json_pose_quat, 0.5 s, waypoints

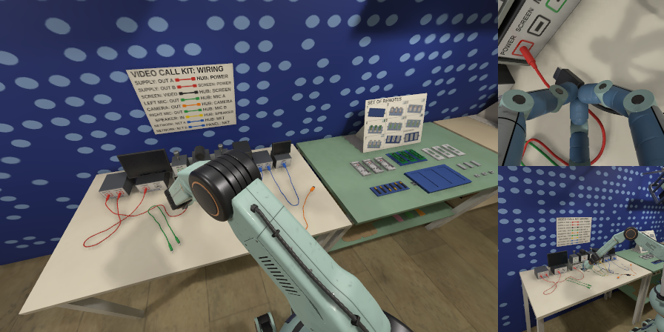R 601 356 59, 63 4 -78, -75 -23 -62, 1, tips 0 -12 146, 7 1 142, -7 2 142. Base. Head -14 44. Camera 52 190 731, 70 -17 -69, -24 -97 0
{"arm": {"position": [0.601, 0.356, 0.059], "rotation": [0.223, -0.743, 0.580, -0.248], "gripper": 0.001, "thumb": [0.000, -0.012, 0.146], "index": [0.007, 0.001, 0.142], "middle": [-0.007, 0.002, 0.142]}, "base": [0.000, 0.000, 0.000], "head": [-0.244, 0.767]}

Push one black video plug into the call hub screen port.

{"arm": {"position": [0.662, 0.360, 0.042], "rotation": [0.250, -0.660, 0.655, -0.270], "gripper": 0.000, "thumb": [0.000, -0.011, 0.145], "index": [-0.003, 0.000, 0.137], "middle": [0.003, -0.001, 0.137]}}
